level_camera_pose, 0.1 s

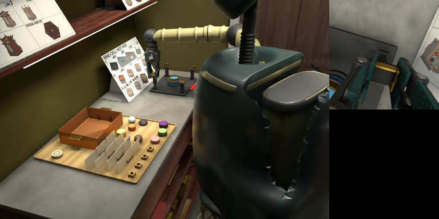R -89 717 1779, 0 100 1, -94 0 35, 29. Base. Camera 828, -1 47 88, 100 3 0
R478679695500600501406500535029 B500500500

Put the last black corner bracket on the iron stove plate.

R478680695500600501406500535019
